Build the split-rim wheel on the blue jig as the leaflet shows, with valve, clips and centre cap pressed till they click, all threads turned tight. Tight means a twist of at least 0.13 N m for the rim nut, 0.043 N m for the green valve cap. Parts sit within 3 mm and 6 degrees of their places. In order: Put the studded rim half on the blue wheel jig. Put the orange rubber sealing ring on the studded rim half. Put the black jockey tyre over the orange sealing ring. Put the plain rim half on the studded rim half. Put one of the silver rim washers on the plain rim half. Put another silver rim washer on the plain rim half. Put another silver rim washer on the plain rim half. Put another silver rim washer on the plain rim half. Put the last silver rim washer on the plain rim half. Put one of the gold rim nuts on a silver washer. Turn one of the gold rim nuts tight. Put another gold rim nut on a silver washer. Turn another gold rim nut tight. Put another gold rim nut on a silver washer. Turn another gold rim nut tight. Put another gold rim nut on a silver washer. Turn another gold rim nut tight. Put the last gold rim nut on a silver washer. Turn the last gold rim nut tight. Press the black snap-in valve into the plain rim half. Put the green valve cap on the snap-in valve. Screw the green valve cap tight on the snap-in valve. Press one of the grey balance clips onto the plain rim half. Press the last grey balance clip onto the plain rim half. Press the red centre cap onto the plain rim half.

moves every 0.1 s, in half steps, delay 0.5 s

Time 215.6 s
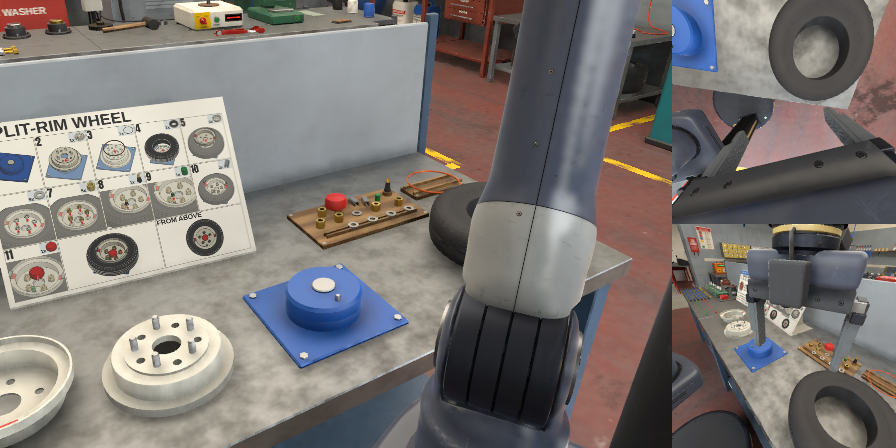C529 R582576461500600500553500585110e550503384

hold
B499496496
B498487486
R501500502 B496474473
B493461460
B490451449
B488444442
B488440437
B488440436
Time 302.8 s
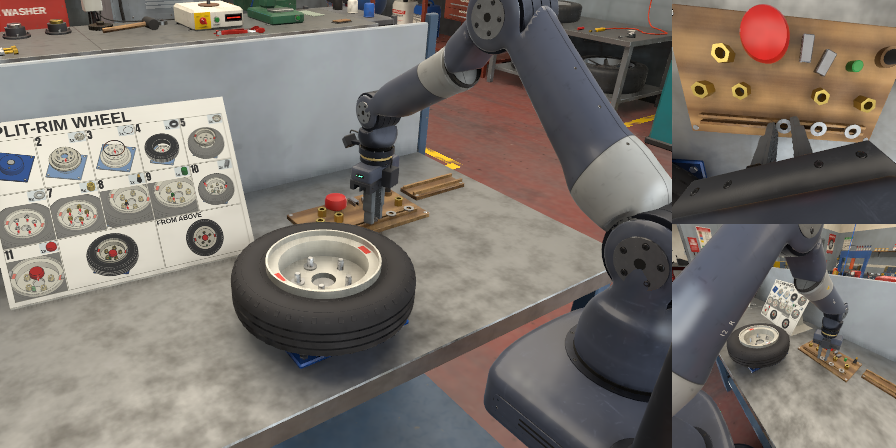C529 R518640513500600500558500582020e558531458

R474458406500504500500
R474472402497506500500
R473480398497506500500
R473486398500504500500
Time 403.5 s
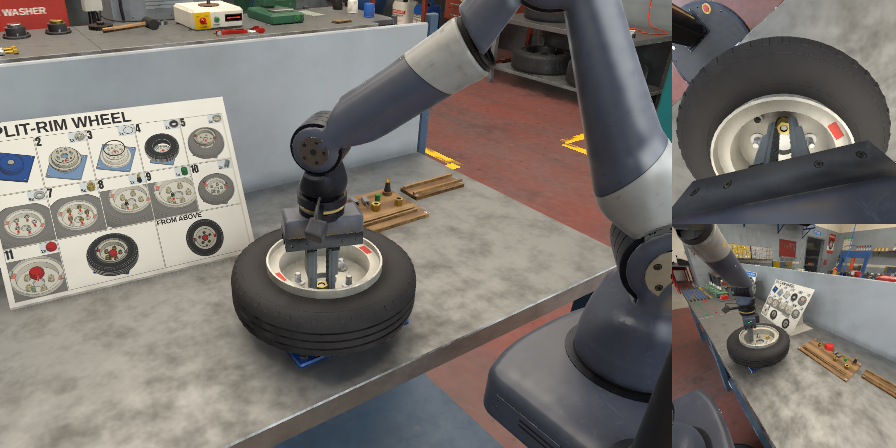C529 R494627431500600500401500486016e554511414

R503500500500614500500
R503500500500616500500
R503500500500616500500
R503500500500614500500
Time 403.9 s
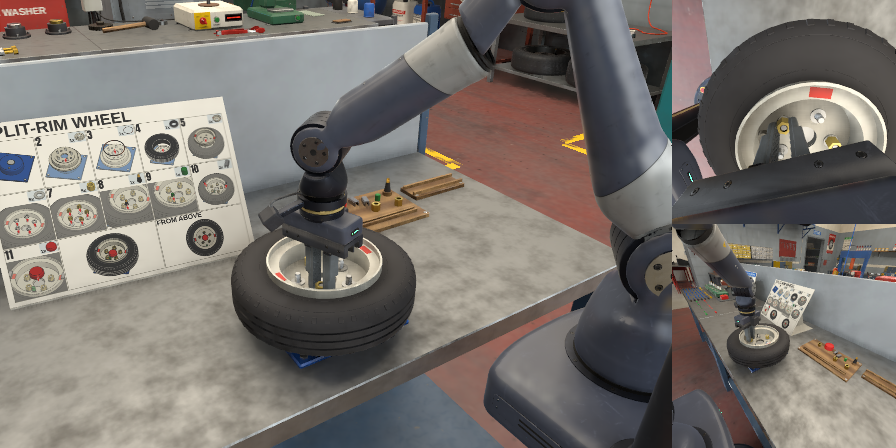C529 R494627431500600500425500566016e554511414

R503500500500614500500
R503500500500614500500
R501500502500614500500
R501500502500612500500
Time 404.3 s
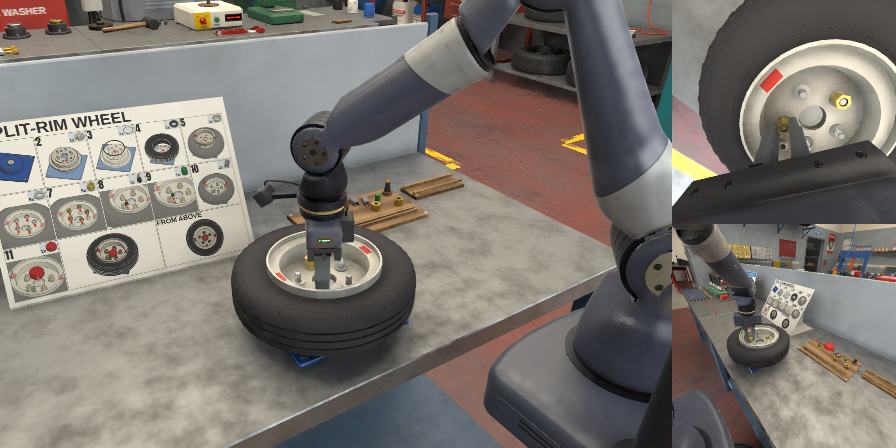C529 R494627431500600500512500599016e554511414

R501500502500614500500
R501498502500614500500
R503500500500616500500
R503500500500608500500
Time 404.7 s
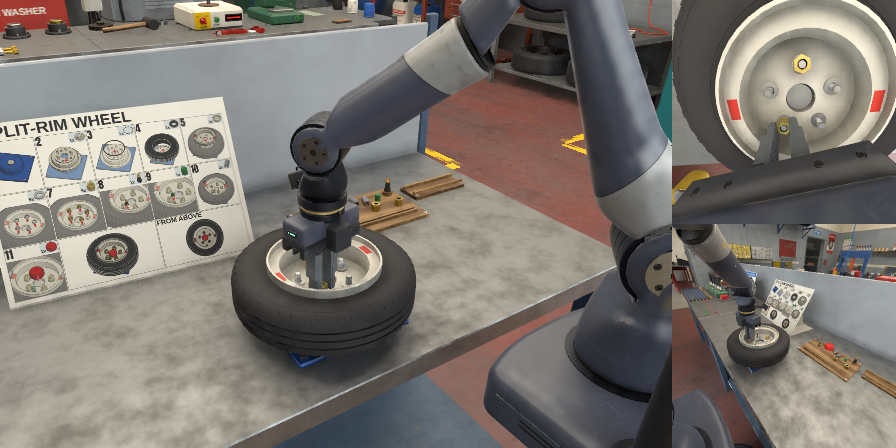C529 R494627431501600500583500555016e554511414

R503500500500566500500
R503498500500524500500
hold
hold
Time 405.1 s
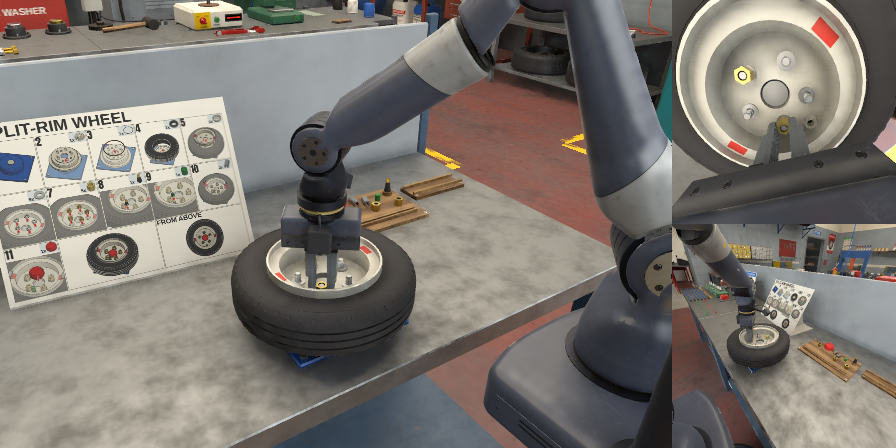C529 R494627431500600499599500484016e554511414

R503498500500502500515
R503498500500502500506
hold
hold
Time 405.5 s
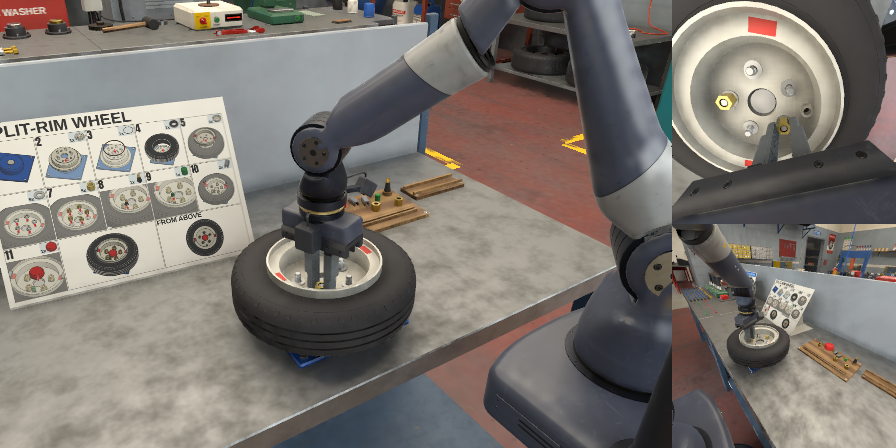C529 R494627431500600499584499446018e554511414

hold
hold
R501476502
R503454508500496500500
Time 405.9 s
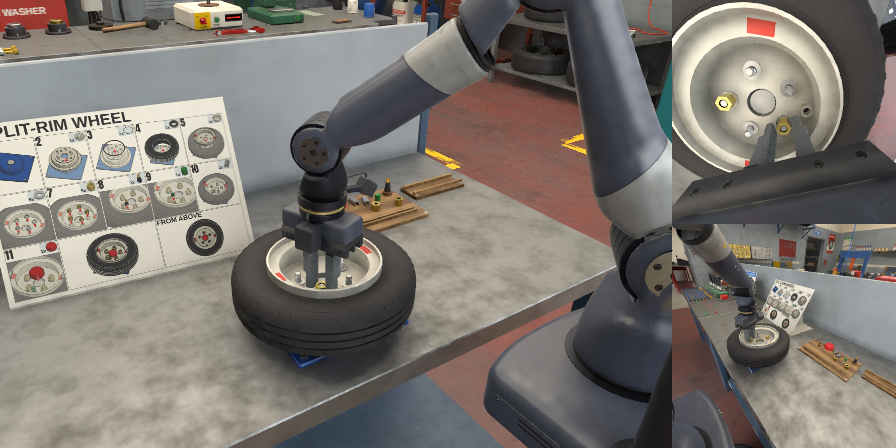C529 R494627431500600499584499446024e554511414

R514454532500486500500
R522466559500478500500
R527476579500470500500
R534484592500464500500
R536490598500462500500
R536494598501462502504
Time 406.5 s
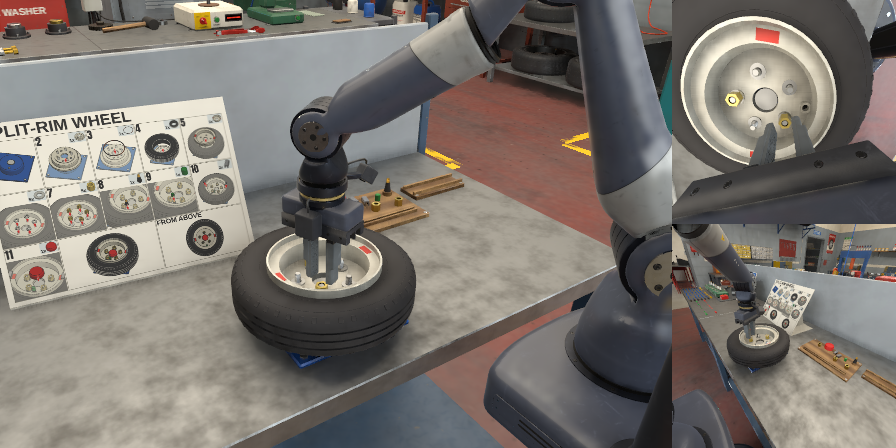C529 R494621433500600499585500448024e557509414

R537498595503462500500
R536500591502462499500
R538500589500462500497
R538500589500464500500
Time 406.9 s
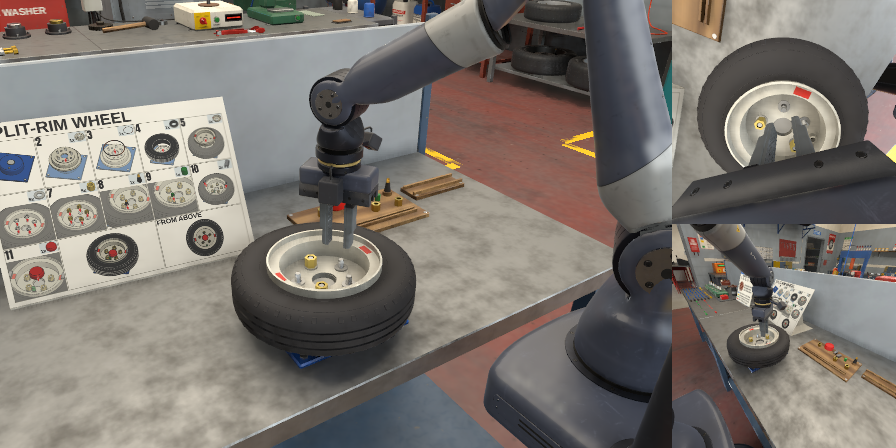C529 R502616453500600499596499473024e562508421

R539500591502464499500
R537502592502462499500
R538504594501462502500
R539508591501462502500
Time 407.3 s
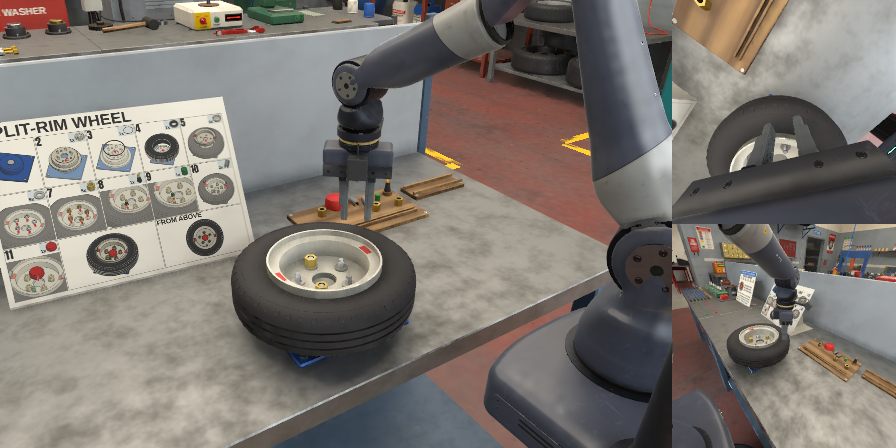C529 R508616471500600499600500498028e564509427

R535510589502464499500
R530512585502464499504
R530514585500464500500
R533514583501466502497
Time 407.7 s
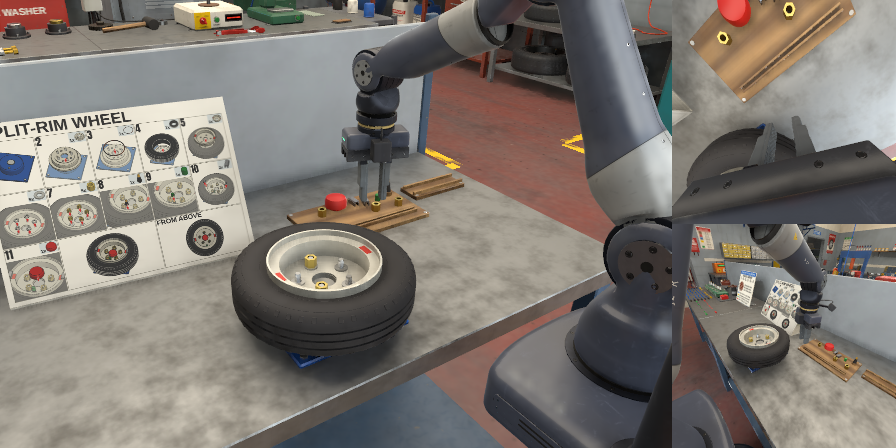C529 R516617491500600499597500526025e565512437

R535518579503468500500
R533522573502470499500
R528530567500472500500
R522538559501476502500
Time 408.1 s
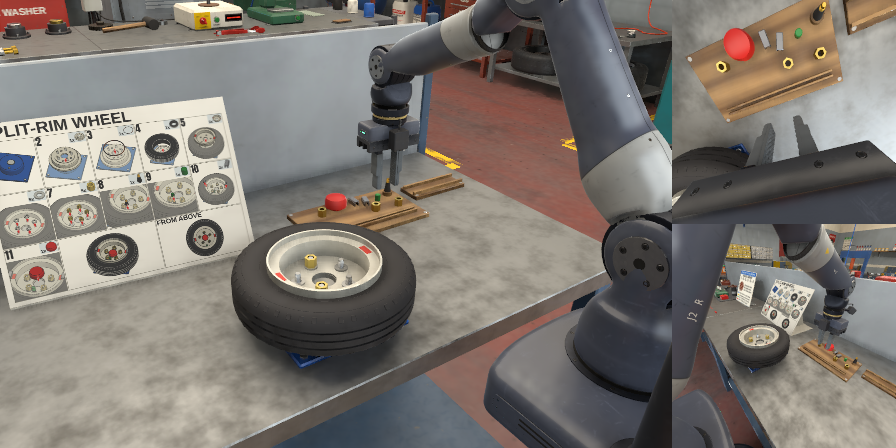C529 R523619510500600499586500551029e566518448

R515542539503484500500
R509540518502492499500
R505524506
hold
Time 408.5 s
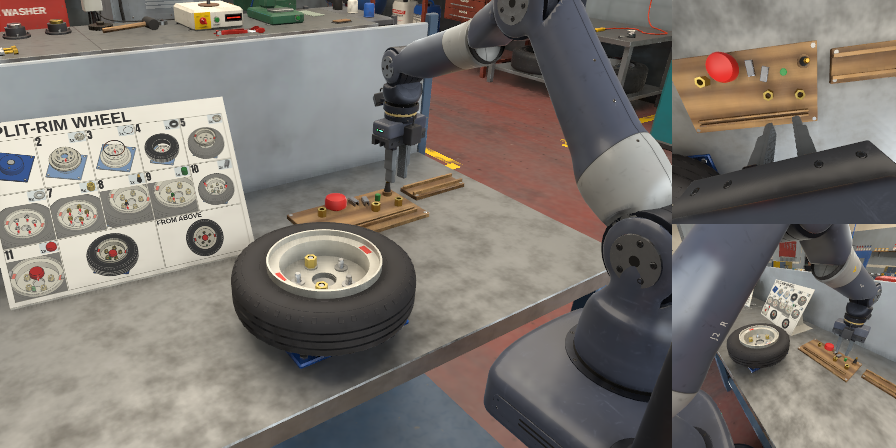C529 R530624528500600499571500570026e567527460

hold
hold
hold
hold
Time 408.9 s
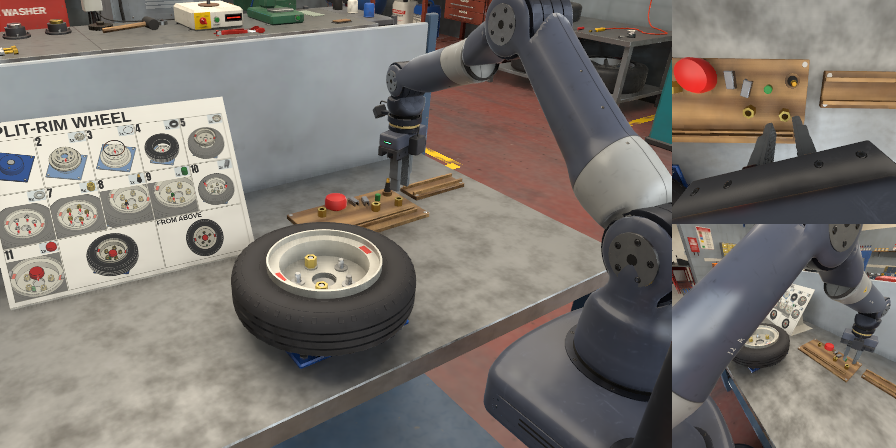C529 R533633535501600500563500577026e567535467

R499498496
hold
hold
hold
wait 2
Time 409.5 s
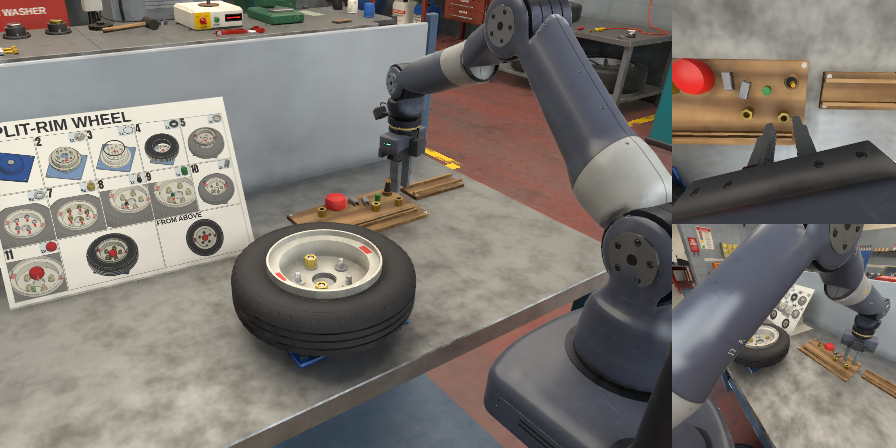C529 R533633535501600500563500577026e567535467

hold
R502510499
R502520499
R503520498
R503514498
R502516496
R500518497
R500516497
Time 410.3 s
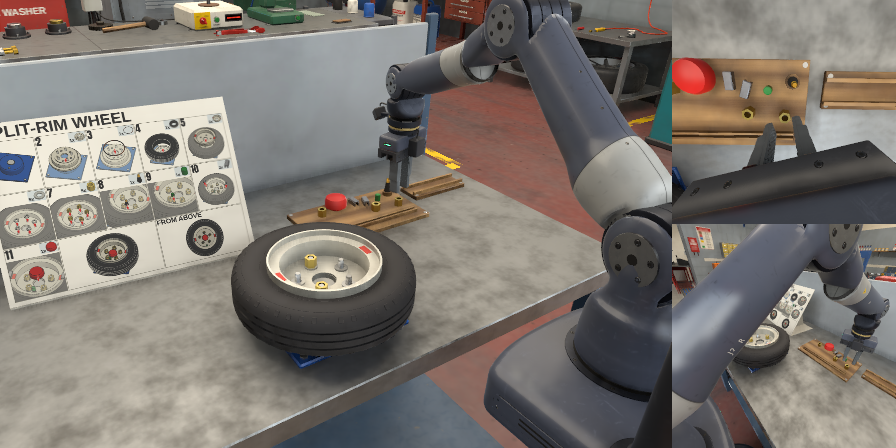C529 R533634535501600500563500577026e566536468

R502512499
R502506499
hold
hold
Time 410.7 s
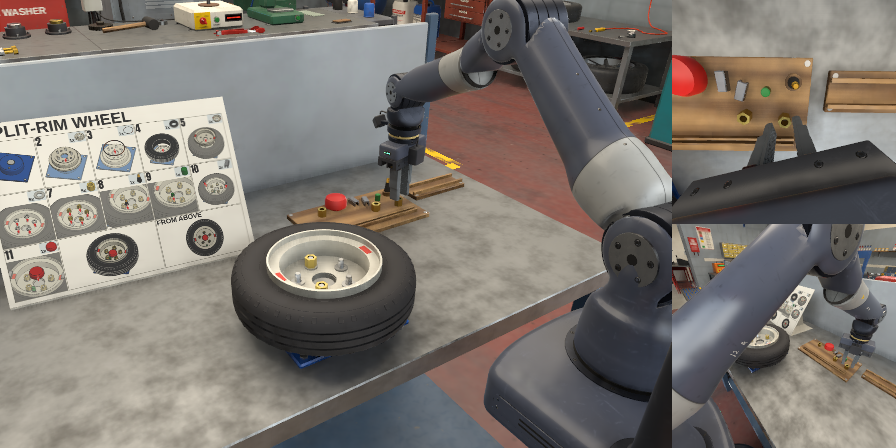C529 R533638534501600500564500577026e566537469

R500498500500500500474
hold
hold
hold
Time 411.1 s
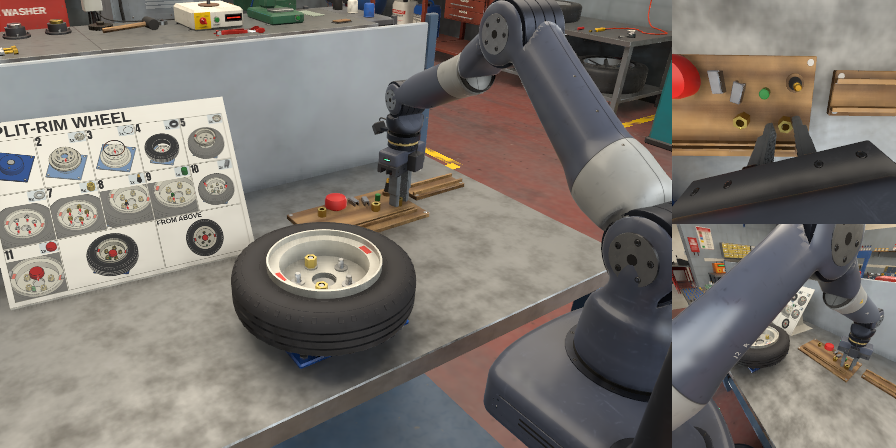C529 R533641534501600500563500577026e565539470

hold
hold
R500472497501496502500
R498444494501492502500
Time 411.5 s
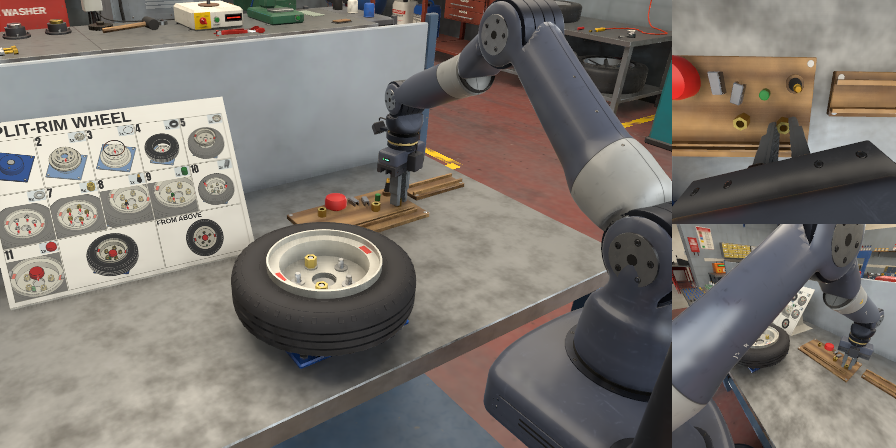C529 R533641535501600500563500577017e565539470

R493422478500474500500
R483418458500452500500
R476428435500430500500
R473444421499416498500
R469458416499410498500
R468468414498408501500
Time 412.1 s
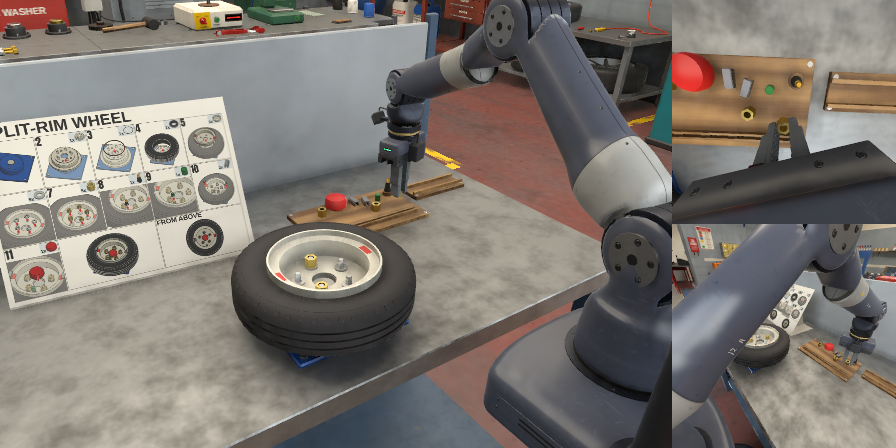C529 R532633534500600500559500580016e566535468

R469476413498408501500
R468480409500406500500
R467484407500406500500
R468488409500408500500
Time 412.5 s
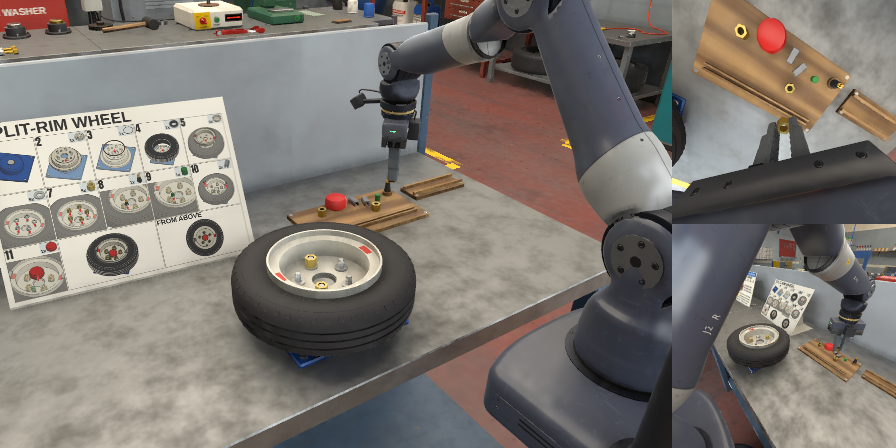C529 R527619519500600501508499600016e567524456

R471496412498408501500
R472500413498406501500
R472502413500406500500
R472500413500408500500
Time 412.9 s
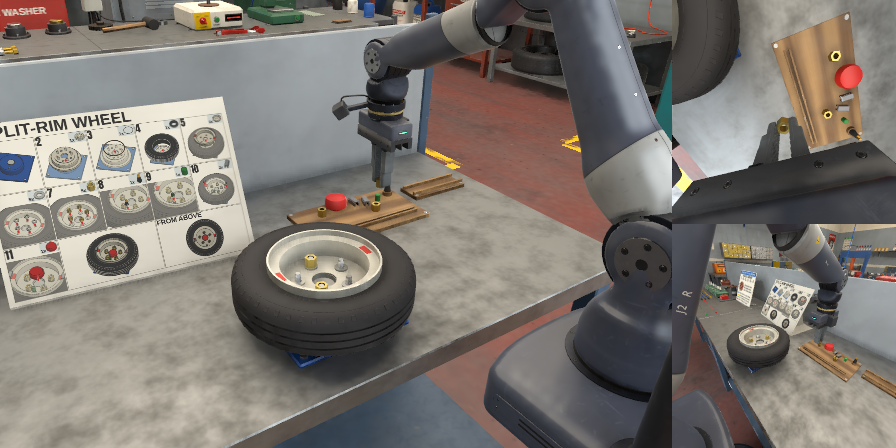C529 R519614500500600501441499581016e566515444

R470498410498408501500
R467498410498408501500
R469504413500414500500
R475510421500420500500
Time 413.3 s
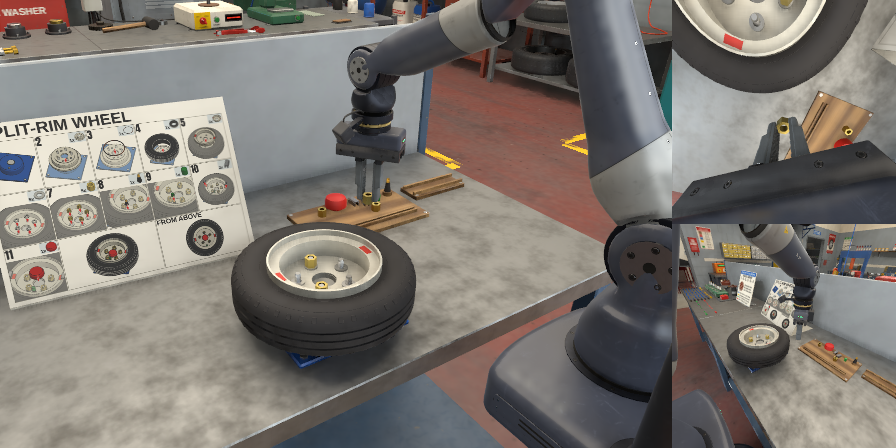C529 R513614480500600500403500524016e565511433

R482514443498438501500
R489516463498460501500
R496510481498480501500
hold
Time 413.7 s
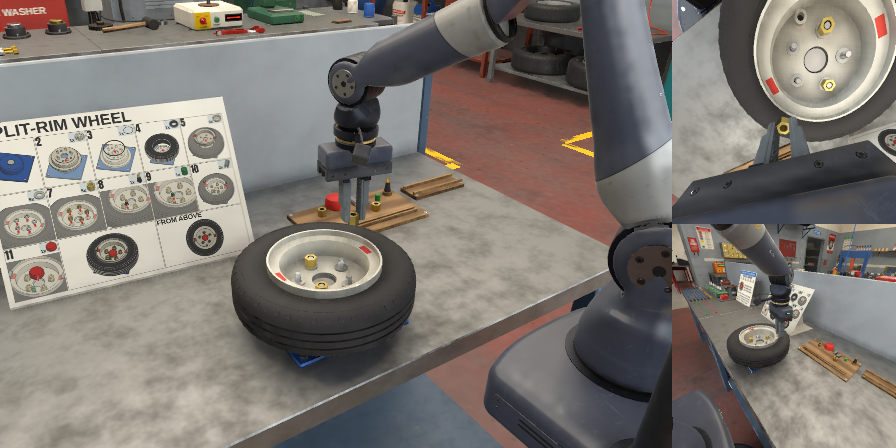C529 R505614461500600500410500456016e564508425

R501500502
hold
hold
R503498500
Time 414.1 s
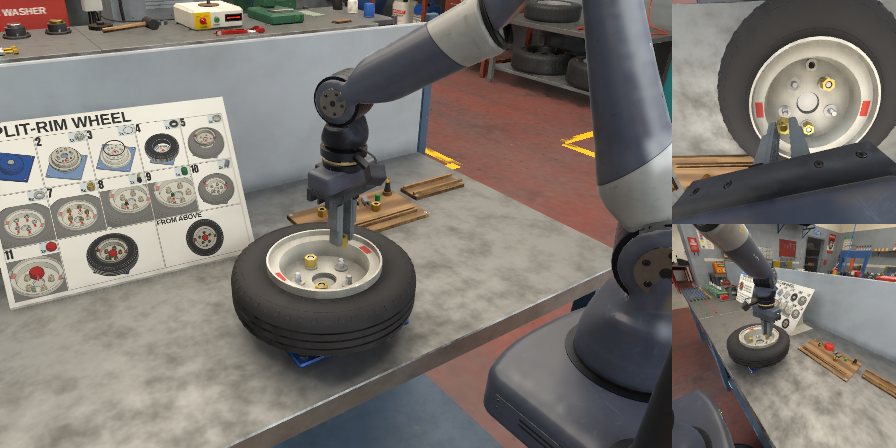C529 R502617450500600500435500424016e562508420

hold
hold
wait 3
R504498502
hold
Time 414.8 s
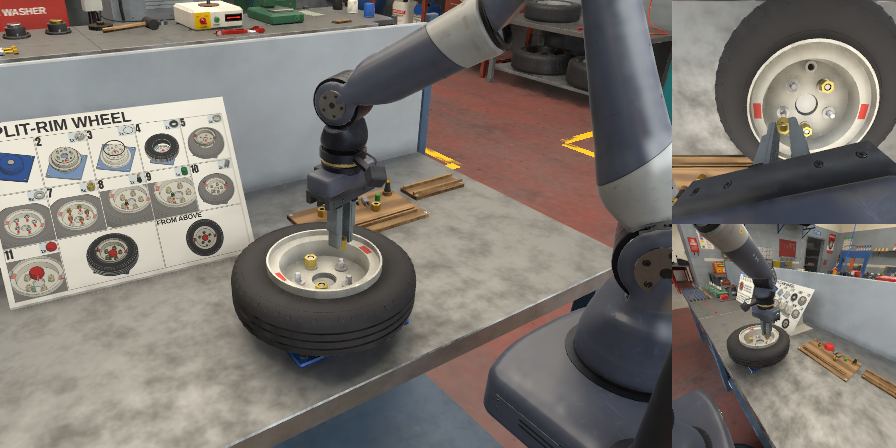C529 R501618450499600500435499424016e562508420

R503500500
hold
hold
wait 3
R500508500
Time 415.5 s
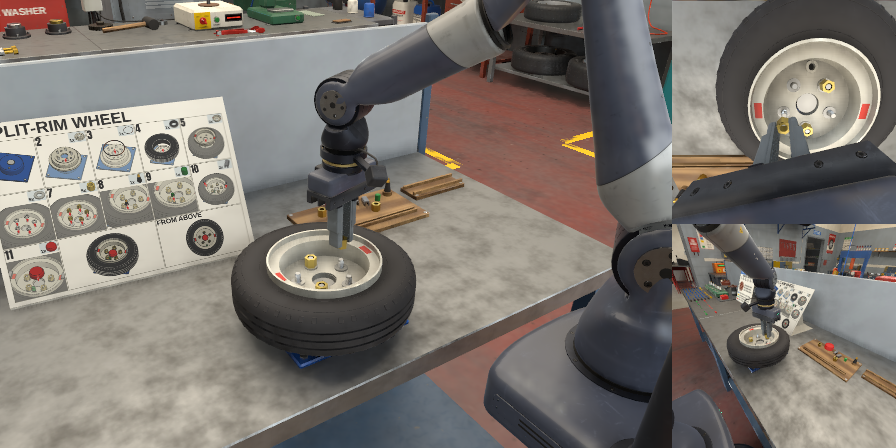C529 R502618450499600500435499424016e562508420

R500518500
R502522499
R503518498
R503510498
R503502500
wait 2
